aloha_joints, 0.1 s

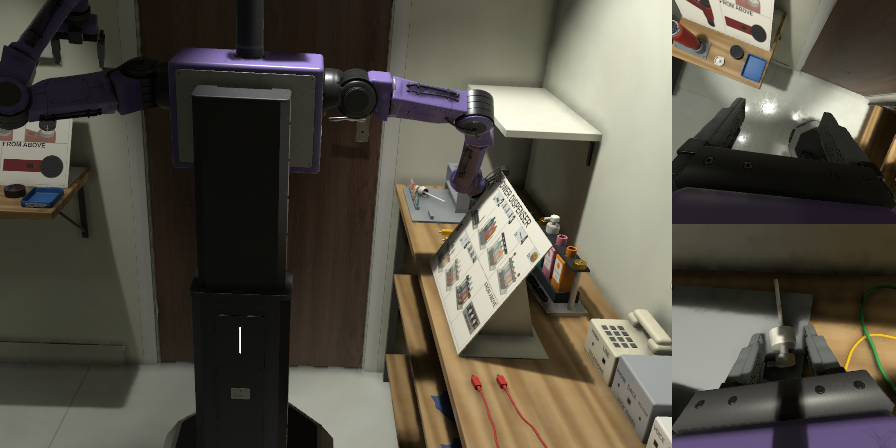R joints 3 87 129 83 -148 -54 -42, 363 -743 29, 25 -74 -63, -95 -32 0, 52. L joints 107 124 125 138 -21 -138 -102, 257 449 453, 41 14 -90, 20 -98 -7, 94. Torso joints 829. Base. Camera -1521 -147 828, 91 -4 -41, -2 -100 5
[1.859, 2.157, 2.190, 2.414, -0.362, -2.402, -1.779, 1.00, 0.059, 1.519, 2.247, 1.453, -2.592, -0.944, -0.740, 0.55, 0.829, 0.000, 0.000, 0.000]

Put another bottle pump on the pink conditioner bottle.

[1.859, 2.157, 2.190, 2.414, -0.362, -2.402, -1.779, 1.00, 0.059, 1.522, 2.246, 1.458, -2.589, -0.947, -0.738, 0.12, 0.829, 0.000, 0.000, 0.000]
